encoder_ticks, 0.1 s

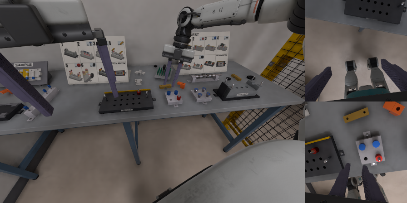R joints -45 140 35 77 -38 79 -125, 507 -306 120, -7 23 -97, -67 -73 -13, 31. L joints 111 14 -68 90 -67 115 -95, 371 31 249, 0 0 -100, 0 -100 0, 128. Torso joints 280. Base. Head -26 43. Camera 145 -36 404, 66 -32 -68, -44 -90 0
1535,3638,2444,2919,1612,2952,627,31,3315,2204,1271,3071,1286,3358,972,128,280,0,0,2048,1754,2536

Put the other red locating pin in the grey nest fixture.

1571,3625,2432,2963,1557,2959,572,31,3315,2204,1271,3071,1286,3358,972,128,280,0,0,2048,1756,2536
